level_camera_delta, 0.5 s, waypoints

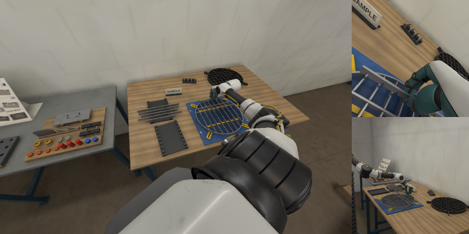R 279 620 666, -2 100 5, -29 -6 96, 0, tips 15 38 124, 24 53 125, 6 53 125, -10 43 56, -22 42 51. Base. Head -38 52. Camera 699, 0 79 61, 100 0 0

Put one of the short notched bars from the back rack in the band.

R500512500500500500500t501514495i498493497m500494497r500500500l501499501 B500500499
